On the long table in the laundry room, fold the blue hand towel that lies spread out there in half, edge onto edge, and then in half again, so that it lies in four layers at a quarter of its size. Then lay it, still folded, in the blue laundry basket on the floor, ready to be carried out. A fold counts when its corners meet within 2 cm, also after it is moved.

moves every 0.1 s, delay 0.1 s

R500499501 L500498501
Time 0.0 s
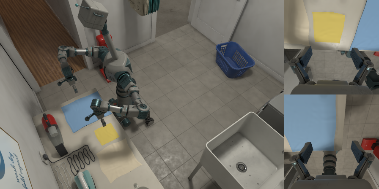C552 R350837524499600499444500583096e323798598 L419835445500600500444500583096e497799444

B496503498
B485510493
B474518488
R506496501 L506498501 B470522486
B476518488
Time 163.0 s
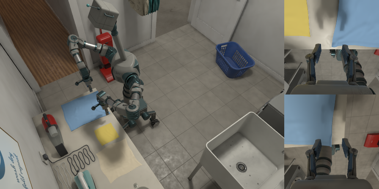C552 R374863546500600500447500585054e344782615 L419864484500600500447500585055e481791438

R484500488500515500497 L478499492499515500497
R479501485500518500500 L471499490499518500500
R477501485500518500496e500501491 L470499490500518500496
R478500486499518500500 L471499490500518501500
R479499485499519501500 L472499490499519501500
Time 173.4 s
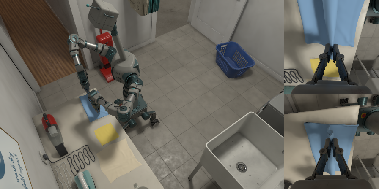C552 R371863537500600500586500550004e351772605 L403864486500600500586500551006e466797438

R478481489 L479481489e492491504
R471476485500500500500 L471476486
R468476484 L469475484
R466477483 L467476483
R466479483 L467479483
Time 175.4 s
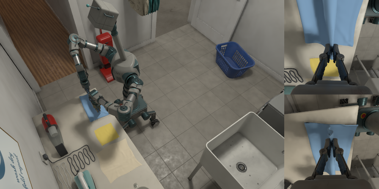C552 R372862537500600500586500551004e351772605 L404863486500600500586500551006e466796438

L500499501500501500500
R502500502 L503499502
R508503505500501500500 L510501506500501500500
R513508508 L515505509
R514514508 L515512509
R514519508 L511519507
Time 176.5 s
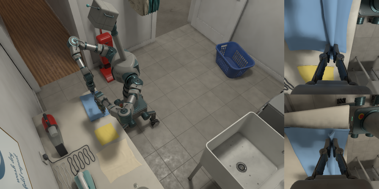C552 R381875542500600500587500550004e351774599 L413876491500600500587500550006e468802437

hold
R500499502
hold
R501499501 L501498500
R501499499 L502499499
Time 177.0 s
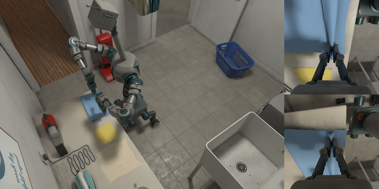C552 R383877543500600500587500550004e351774598 L414877492500600500587500550006e468802437

R502499498499501500518 L503499498500500500516
R503498499 L503499499
R504498502500500500536 L504498502499500500536
R508499505 L508499506
R513500508500500500517 L512499508500500499516
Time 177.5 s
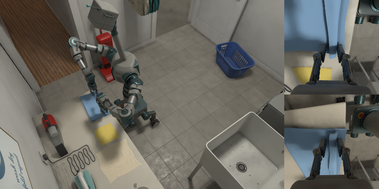C552 R384877542500600500587500549038e351774597 L415878491500600500587500550039e469803436

R517499510 L517498510503500496500
R519497512 L519495512504500493500
R519494512 L518491512505500492500
R515488510e506490502 L513484509504500493500
R506477504 L505476504501500497500
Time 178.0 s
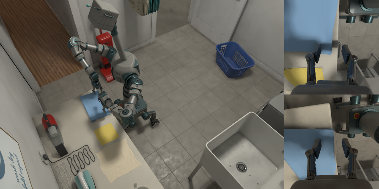C552 R392876547500600500587500550055e353772596 L423876496508600505586491549054e471803436

R497470499 L497471499499500501500e504485503
R489472495 L490473496497500505500e504485503
R487479494 L488480495496500507500e504489502
R492488496 L492489497
hold
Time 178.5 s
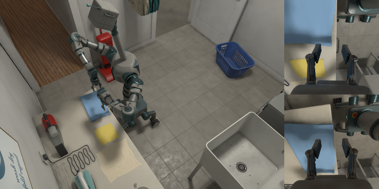C552 R390864546500600500587500550055e355767603 L421864495504600503587495550054e474796437

hold
L501499501
hold
hold
R498499501500494500500 L501495494499500501500
R496498501500487500500 L501489484
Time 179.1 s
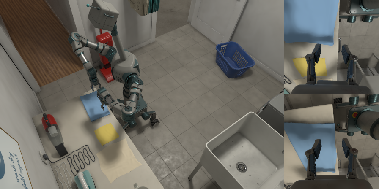C552 R390863546500600500587500549055e355767604 L421863494504600502587496550054e474796437

R495497501499482500500 L502485477
R495497501499481500500 L502485476
R496497501500481500500 L502485476
R495497501500481500500e495506504 L502485476
R495497500500481500500e496506502 L502485476499500501500
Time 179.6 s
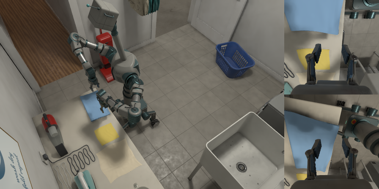C552 R387862545500600500568500573055e351770607 L422857483503600502587497550054e485797436

R495498501500480500500e495507503 L502486477
R495498501500480500500 L502487477
R494499501500481500500 L503488477499500500500
R494500501500481500500 L503489478
R495500501500481500496 L503490478
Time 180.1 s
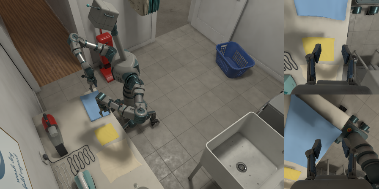C552 R384862545500600500537500593055e349774609 L423851470501600502587498549054e495799436

R496500501499481500500 L504491478
R495501501499481500497e496506503 L505492478499500501500e510502502
R495502501500481500500 L505492478e510500502
R495502501500481500500 L505493478
R495503500500481500500 L505495479499500500500
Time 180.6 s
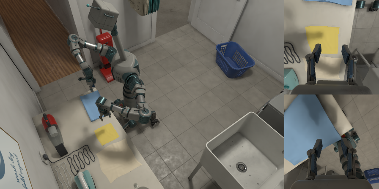C552 R381863545500600500502500600050e347777610 L425847457500600501587499549054e502801437

R495503500500481500496 L505495479
R495503501500481500500 L505495479
R495503501499481500500 L505496478499500501500
R495503501499482500500e497507501 L506496479
R495503501500482500500e498505499 L506495480
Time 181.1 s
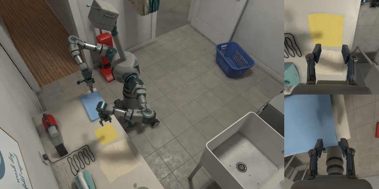C552 R378865545500600500467500594046e344782611 L427845445500600501587500549054e506804437

R497502501500487500500 L504496486499500500500
R499500501500495500497
hold
L500498502
hold
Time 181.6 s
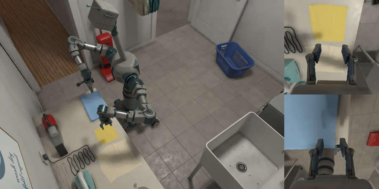C552 R377866544500600500450500587043e344784612 L429844438500600500587500549054e508805438

hold
R499501500
R494508495500501500500
R490516490500502500500
R489521487499502500500
R490522488499502501500
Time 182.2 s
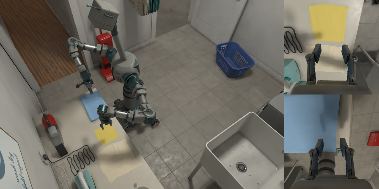C552 R374870542500600500452500588043e343786609 L429844438500600500587501549054e508805438

R493520493499502501500
R496515497
R499508500
R500503501
R501501501500500500500
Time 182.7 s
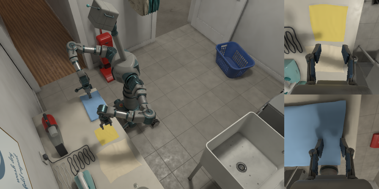C552 R371879538500600500454500589043e341792605 L429844438500600500587500549054e508805438

R501500501500500500495
R501500499
R502500497500500500490
R503501497500500500490
R503501497500500500490
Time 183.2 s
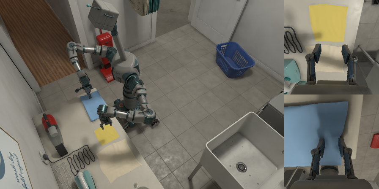C552 R372879537500600499454501589033e341792604 L429844438500600500587500549054e508805438

R502501497501500500490
R502501497501500500490
R503501497500500500491
R503501497500500500493
R503501497500500500494
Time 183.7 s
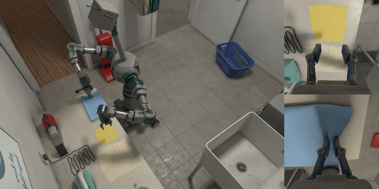C552 R373879534500600500454500589011e342792601 L429844438500600500587500549054e508805438

R502501497500500500495
R502501498500500500495
R501501500
hold
hold
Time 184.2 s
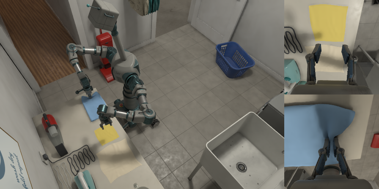C552 R374879533500600500454500589008e342793599 L429844438500600500587500549054e508805438

R504489493
R509479485
R514471477
R516467473
R518468468
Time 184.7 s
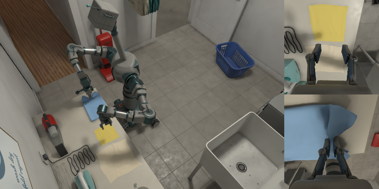C552 R378870525500600500454500589008e344789594 L429844438500600500587500549054e508805438

R520475465e517490467
R522485462499499500500
R522493460
R521503463
R517509468
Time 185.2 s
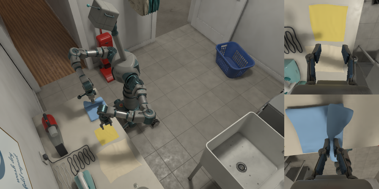C552 R389862505500600500453500588008e354786577 L429844438500600500587500549054e508804438

R510507482
R504502495
hold
hold
hold
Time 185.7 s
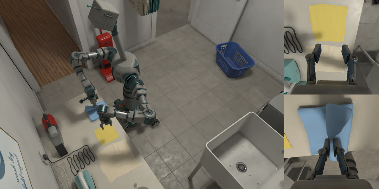C552 R393864498500600499453500588008e358789568 L429844438500600500587500549054e508804438

hold
hold
R501499500
R504502493
R508506486501499500500
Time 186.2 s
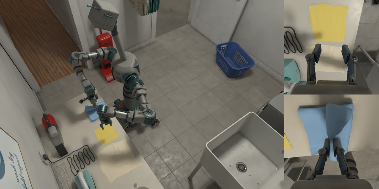C552 R393865498500600500453500588008e358789568 L429844438500600500587500549054e508804438

R510513485e513510480
R509518487
R506519489
R505515492
R503509497
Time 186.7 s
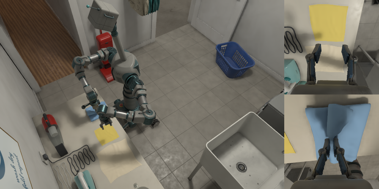C552 R397873490500600501452499588008e363794559 L429844438500600500587500549054e508805438

R502502500
hold
hold
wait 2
R501499500499500500514
R502499499499500500537
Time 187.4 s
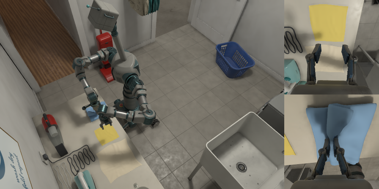C552 R397875489500600501452500588009e364796558 L429844438500600500587500549054e507805438

R504499495
R506499490500500500532
R509499485
R511498482
R511494482
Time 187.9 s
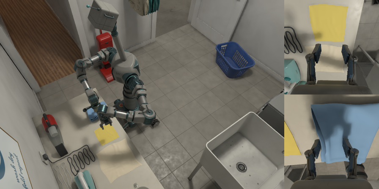C552 R400875483500600500452500588057e367798554 L429844438500600500587500549054e507805438

R509489485499500500504
R505480493
R500473503
R494473512
R492478516
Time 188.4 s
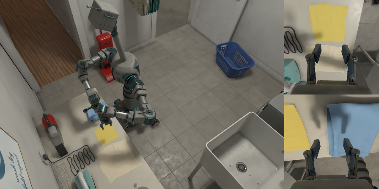C552 R403866479500600500452500588061e372796551 L429844438500600500587500549054e507805438

R494488512
hold
hold
R501499501
R501499504500500500503
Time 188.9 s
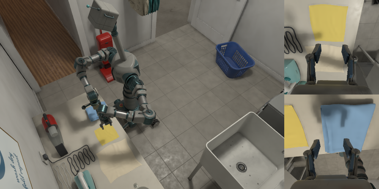C552 R401862482500600500452500588061e369792555 L429844438500600500587500549054e507805438

R501500516e496495505
R501501528500500500506
R501501537
R501503539
R501502535501500500500
